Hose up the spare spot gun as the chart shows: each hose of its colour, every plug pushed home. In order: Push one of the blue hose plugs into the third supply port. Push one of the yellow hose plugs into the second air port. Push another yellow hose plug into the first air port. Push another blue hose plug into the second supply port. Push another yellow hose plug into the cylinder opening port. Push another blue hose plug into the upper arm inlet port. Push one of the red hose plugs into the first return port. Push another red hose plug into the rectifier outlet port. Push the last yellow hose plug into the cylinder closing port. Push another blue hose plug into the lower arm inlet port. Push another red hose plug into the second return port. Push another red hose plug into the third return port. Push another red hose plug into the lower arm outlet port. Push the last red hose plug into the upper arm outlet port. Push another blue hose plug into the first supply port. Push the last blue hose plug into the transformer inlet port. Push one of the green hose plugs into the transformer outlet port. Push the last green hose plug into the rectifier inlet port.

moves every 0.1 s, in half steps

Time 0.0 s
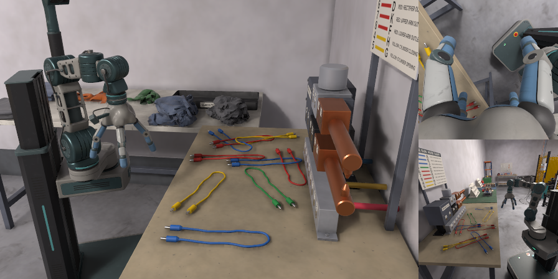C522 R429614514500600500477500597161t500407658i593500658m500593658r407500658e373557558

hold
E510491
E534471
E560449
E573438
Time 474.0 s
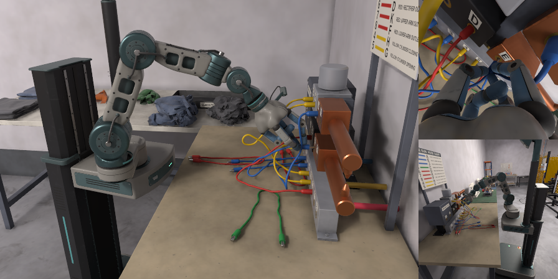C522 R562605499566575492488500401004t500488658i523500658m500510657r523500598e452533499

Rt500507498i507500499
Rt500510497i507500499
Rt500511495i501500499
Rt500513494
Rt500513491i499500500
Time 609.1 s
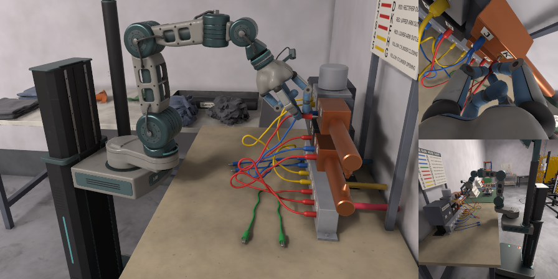C522 R558576486556582488479500402003t500489658i524500657m500510657r523500598e454528516

R507514492
R506514493
R504510494
R505506496
R506500499
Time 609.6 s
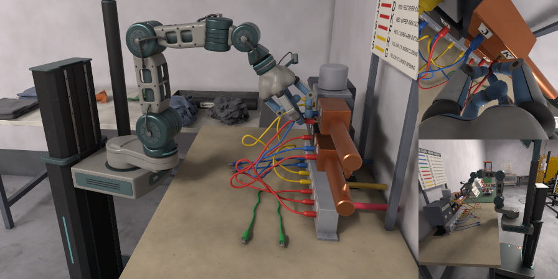C522 R560579484556582488479500402003t500489658i523500657m500510657r523500598e456528515

R509498500t500502499
Rt500504498
Rt500506497
Rt500508496
Rt500510495
R508500498500500500500t500512494
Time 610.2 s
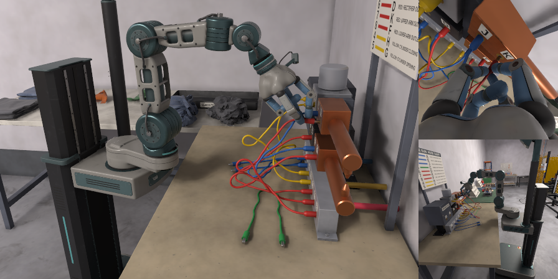C522 R560579484555583488479500402003t500488658i523500657m500510657r523500598e456528515

hold
hold
R496500502
R488502503
Rt500502499
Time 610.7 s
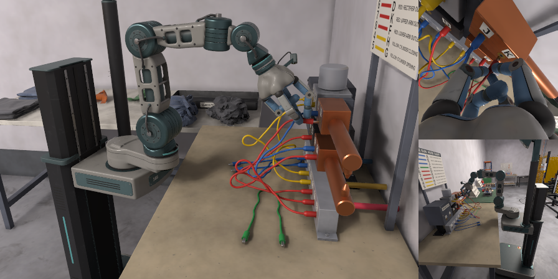C522 R559579485555582488479500402003t500488658i523500657m500510657r523500598e455528516

R494498501t500504498
Rt500506497
Rt500509496
R500500500t500511495
R501498502t500513493
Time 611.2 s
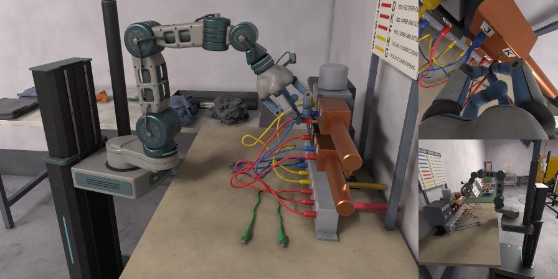C522 R558579485555582488479500402003t500488659i523500657m500510657r523500598e454528516

R502492504
R500488504
R500486504499500498500
R500490504
hold
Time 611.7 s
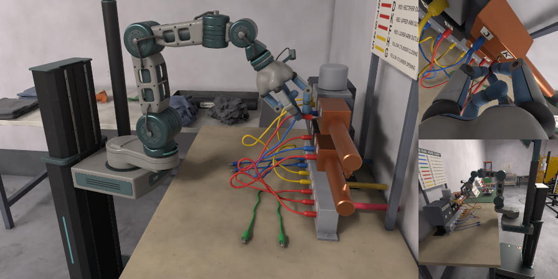C522 R558576486556582488479500402003t500488658i523500657m500510657r523500598e454528516

R501498502
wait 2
R501504497
R504508494
R505510491
R506512493
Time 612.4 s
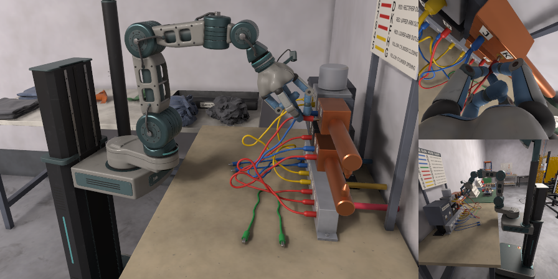C522 R559578485556582488479500402003t500488658i523500657m500510657r523500598e454528516

R505510496
R505506496
R505502497
R508500498t500503498
Rt500505498
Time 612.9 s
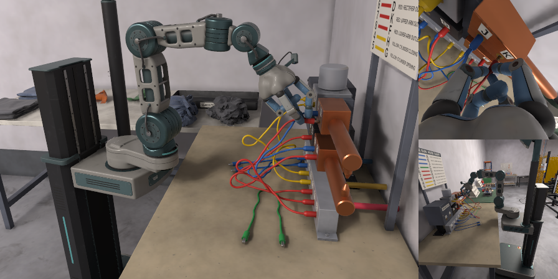C522 R560579484556582488479500402003t500488658i523500657m500510657r523500598e456528515

Rt500507497
Rt500510496
Rt500512494
Rt500514493
R502500499
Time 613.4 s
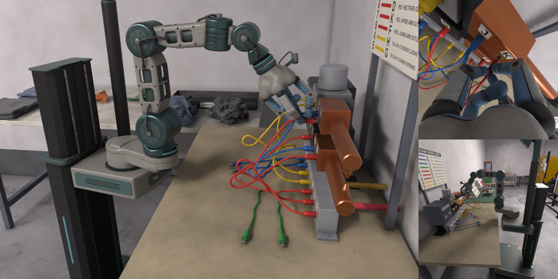C522 R560579484556582488479500402003t500488658i523500657m500510657r523500598e456528515

R492500502
R488500503
Rt500503498
Rt500504497
Rt500506496
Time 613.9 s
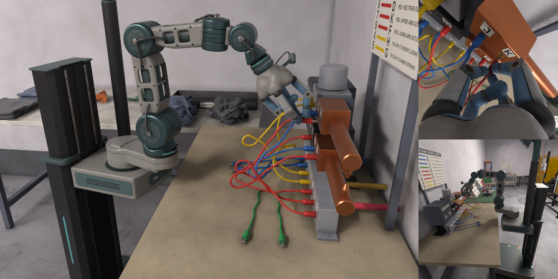C522 R558579485556582488479500402003t500488658i523500657m500510657r523500598e454528516

Rt500509495
Rt500512494
R499494503t500514493
R500490504
R500486504499500498500
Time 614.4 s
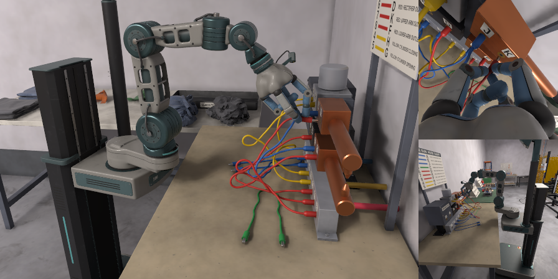C522 R558578485556582488479500402003t500488658i523500657m500510657r523500598e454528516

R500488504
hold
R501498502
hold
hold
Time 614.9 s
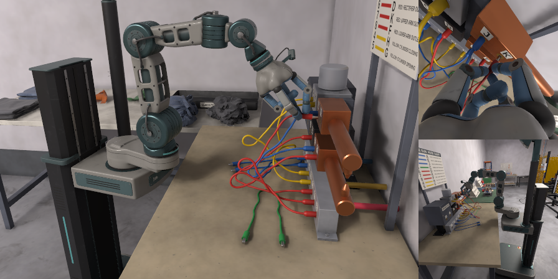C522 R558576486557581488479500402003t500488658i523500657m500510657r523500598e453528516

hold
R501502497
R505506496
R508510494
R507512492
R504510494
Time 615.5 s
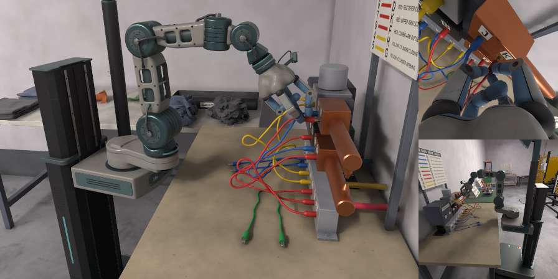C522 R560579484557581488479500402003t500488658i523500657m500510657r523500598e455528516

R503506496
R506500499t500503499
R508498498t500505498
Rt500507497
Rt500510496
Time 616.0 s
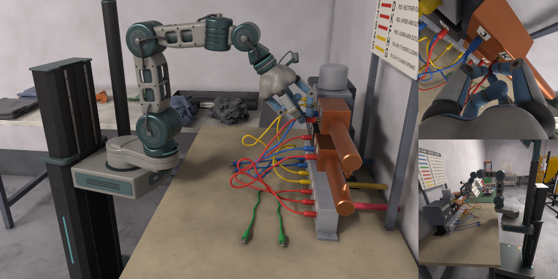C522 R560578484557581488479500402003t500488659i523500657m500510657r523500598e455528515

Rt500512495
R503502501t500514493
hold
R504502500500500496500
R504506500498500490500
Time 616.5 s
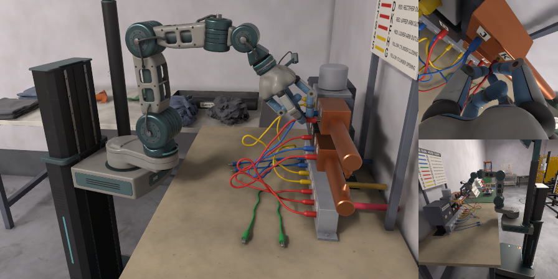C522 R561579484559580488479500402003t500489659i523500657m500511657r523500598e455528516

R508506498497502488500
R517504499498502492500
R525502497
R529502495t500502499
R531502496t500503497
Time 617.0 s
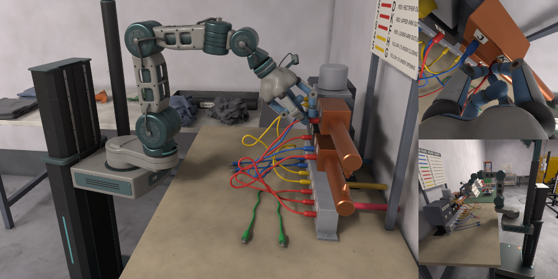C522 R563579484562577486478500402003t500488659i522500656m500511657r523500598e455528516

R533502496t500505496
R525502497t500507495
Rt500511494
Rt500514494
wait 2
R522502499t500503499
R515502500t500505498
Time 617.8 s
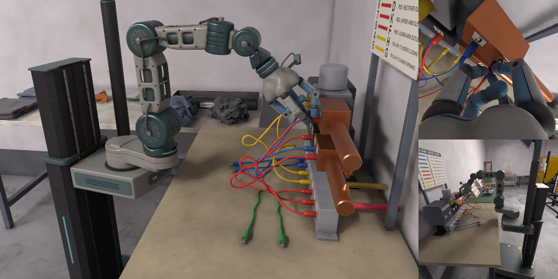C522 R564579484562578486478500402004t500488658i523500656m500510656r523500598e457528515

R506502499t500507498
R498502501t500510496
R495502503t500512495
R492502502t500513493
R493502499
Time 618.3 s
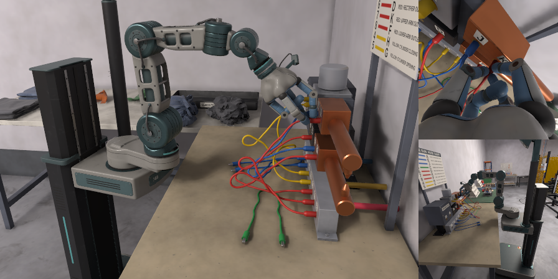C522 R563579484563577486479500402003t500489659i524500657m500511657r523500598e454528516

R495500498500500500500t500502499
Rt500503497
Rt500504496m500485491
Rt500507494m500485491
Rt500489498i508500500m500508500
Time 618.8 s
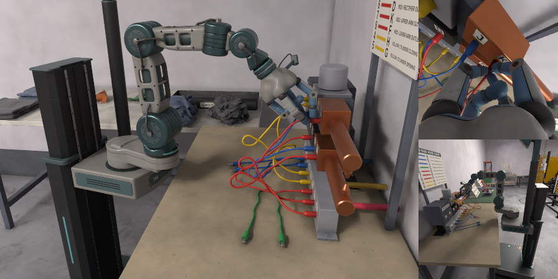C522 R563579484563576486479500402003t500487658i523500657m500509656r523500598e454528516

Rm500508500
Rt500489497i508500499
R499498503t500492501i504500500m500509502
Rt500498502i499500501
Rt500501502m500505501
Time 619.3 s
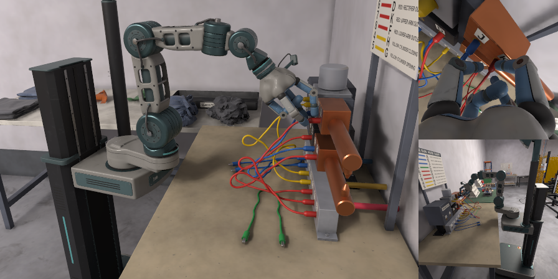C522 R562579484563577486478500402027t500474657i531500657m500520657r523500598e453528516

R500500500t500504501i497500501
hold
hold
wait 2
R494492501
R484482503
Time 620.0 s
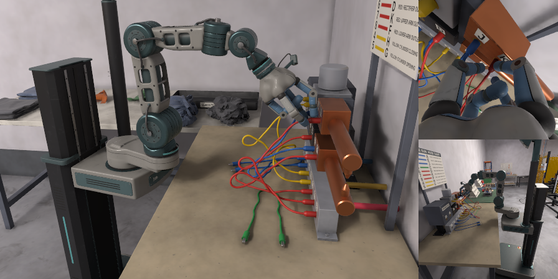C522 R562579484563577486478500402025t500478658i528500658m500522657r523500598e453528516

R465470505500498500500
R447464505500494500500
R427462505500490500500
R410466506501484502500
R403478510503476505500e428510483
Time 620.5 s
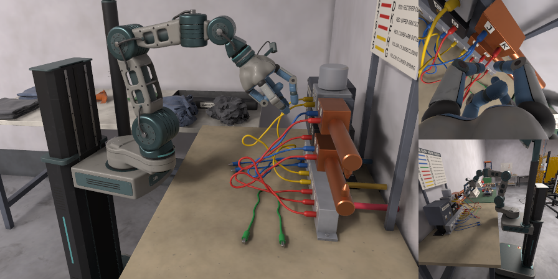C522 R547570486564576490485500401025t500478658i528500658m500522657r523500598e439531518

R403492514501466513500
R408510525501452522500
R413526536498438529500
R416536541494430534500
R418542547490426536500
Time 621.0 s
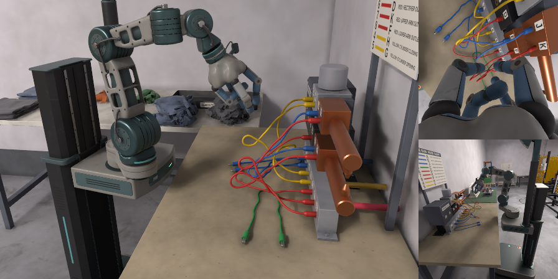C522 R522573494547587513531498405025t500478658i528500658m500522657r523500598e431529508

R427546552487424533500
R439548555483422530500e527494463
R457550560482418524500
R475552565483414517500
R493554570487410510500
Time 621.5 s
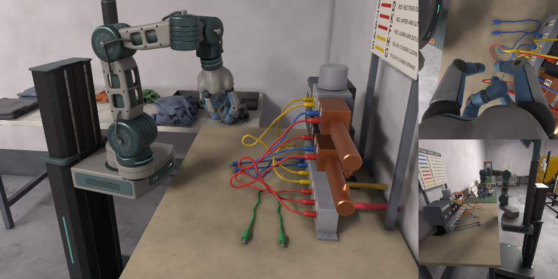C522 R507586509513597519586499450025t500478658i528500658m500522657r523500598e436528503

R502554570488408508500
R503552569488408503500
R504552571487408500500
R502550570487410495500
R502550570489410494500
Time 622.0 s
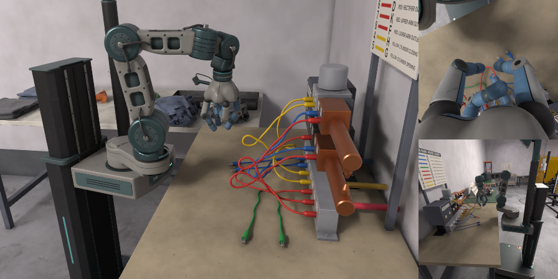C522 R507600527496599511595500531025t500478658i528500658m500522657r523500598e441529507

R507550567489408492500
R517552565491408491500
R530552559495408494500
R541554554497410495500
R550556552500412496500
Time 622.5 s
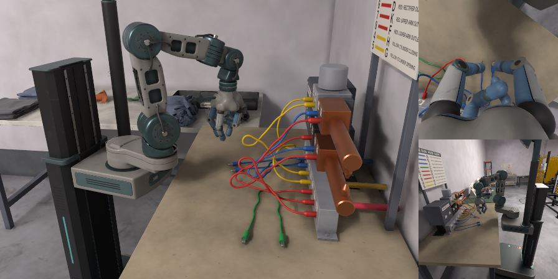C522 R513614543496600502539500592025t500478658i528500658m500522657r523500598e454528511

R556558549501416497500
R557560542501430497500
R553562533501448497500
R541560521501468497500
R529556511501486497500
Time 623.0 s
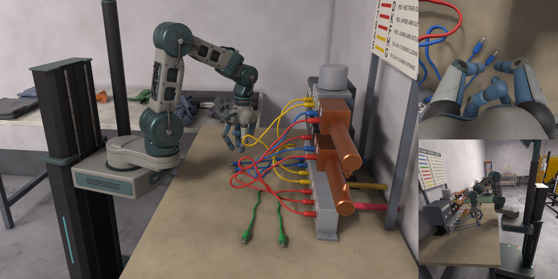C522 R526630553495600499483500599025t500478658i528500658m500522657r523500598e474530523

R516540506
R505524502501500497500
R500510500
hold
hold
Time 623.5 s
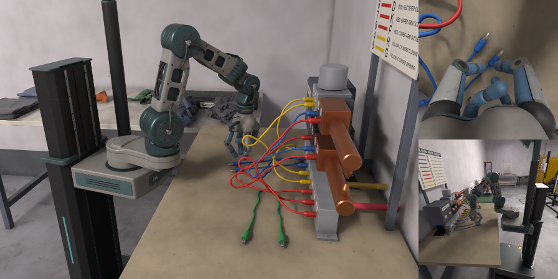C522 R528637554496600499482500598025t500478658i528500658m500522657r523500598e478531525

Rt500504500i510500500m500496500
hold
Ri510500500
Ri511500500
hold
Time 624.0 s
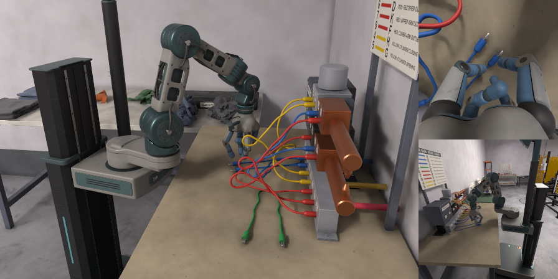C522 R528637554497600500482500598018t500482658i541500658m500518657r523500598e478531525

hold
hold
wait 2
R499506498500498500500
R499512498500494500500
R496518497500492500500
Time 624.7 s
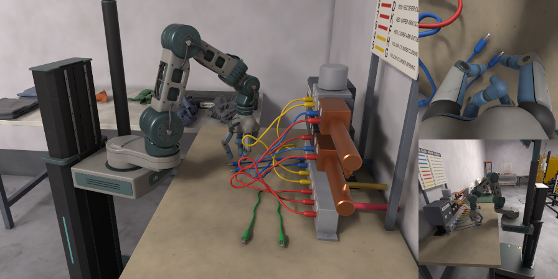C522 R528638553496600499480500598018t500482658i545500658m500518657r523500598e478531525

R496520495499492498500
R496520495499494498500
R498518496500496500500
R500512500
R502508499
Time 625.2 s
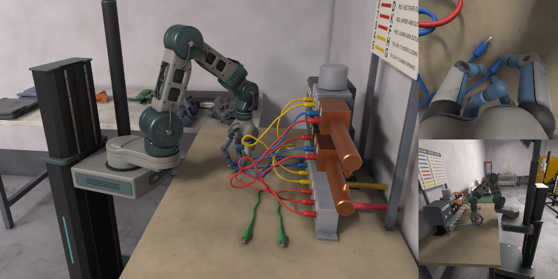C522 R527642553497600499475500597017t500482658i547500658m500518657r523500598e480532526

Ri497500499
Ri495500499
Ri494500500
Ri492500500
Ri491500501
Rt500509500i495500500m500489497
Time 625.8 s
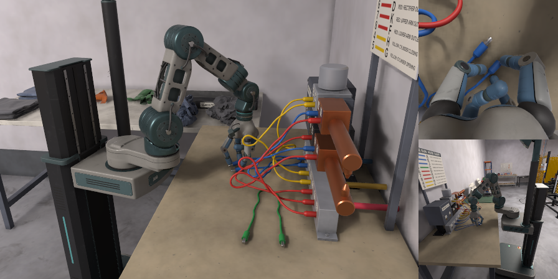C522 R527642553496600499475500597017t500482658i546500658m500518657r523500598e480532526

Ri495500500
R503506501m500489497
Rt500505499i495500499m500490497
Rt500507498m500488496
Rt500509496i494500498m500487494
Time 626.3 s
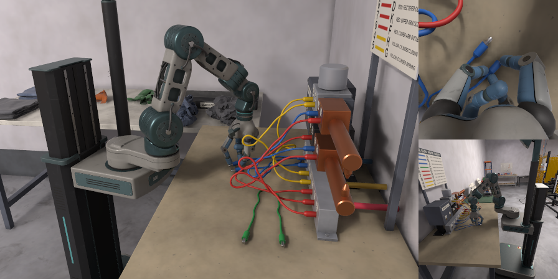C522 R527642553496600499475500597004t500488659i546500658m500510657r523500598e480532526

Rt500511494m500485491
Rt500513492i493500499m500483490
Rt500515490
hold
hold
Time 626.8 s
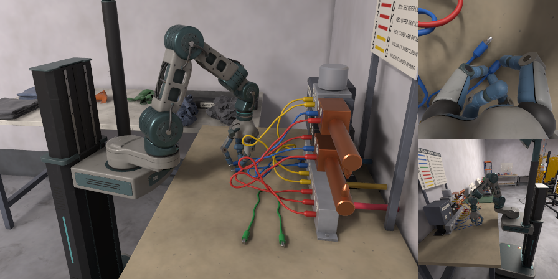C522 R527642553496600499475500597003t500487658i545500657m500509656r523500598e480532526

hold
R496502502501502497500
R491500504502506499500
R481494511500512500500
R473490517499518503500t500506498i502500501m500490494
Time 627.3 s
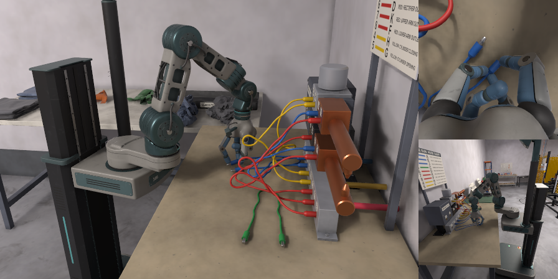C522 R524642554496600499481500598003t500487658i544500657m500509656r523500598e479532526

R472488526500528504500t500509497i503500501m500485491
R476490538500538504500t500511496i503500501m500484490
R481496549501548506500t500514494i502500500
R482500557502552508500t500516493i500500499
R485502553502552510500t500518491i499500499
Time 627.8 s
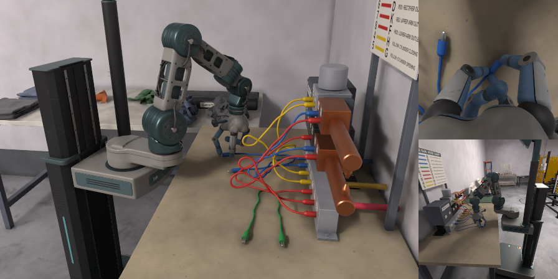C522 R518640566491600502521500598003t500489659i547500658m500511657r523500598e478531530

R485502549503548507500
R490500536503536505500
R493500523502522504500
R498500510
R499500503
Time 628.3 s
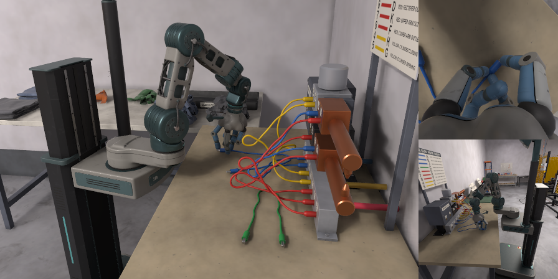C522 R516640573488599506543500590003t500490659i546500657m500511657r523500598e480531534

hold
hold
R502500499504500509500e514508491
R504502498508500518500
R505506497514500531500
R506508499522500543500
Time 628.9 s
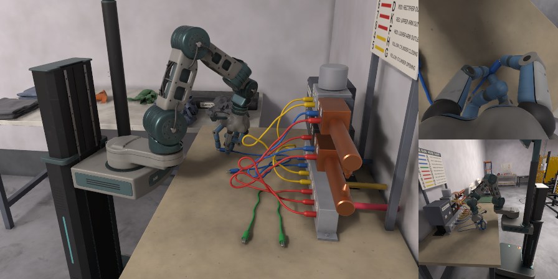C522 R517641573476596512543500590003t500490659i546500657m500511657r523500598e487534533

R509510496525500548500
R507510492523500549500
R505510496518500538500
R503508496514500525500
R499502498509500514500
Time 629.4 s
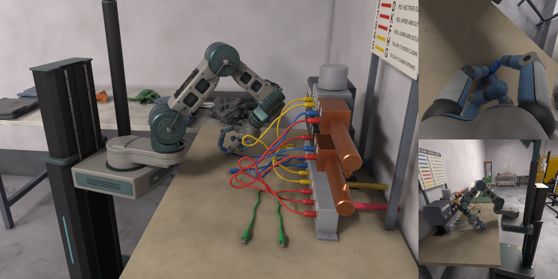C522 R517642573444579527543500590003t500490659i546500657m500511657r523500598e509547532

hold
hold
hold
hold
R500502500t500501497i493500502m500485492
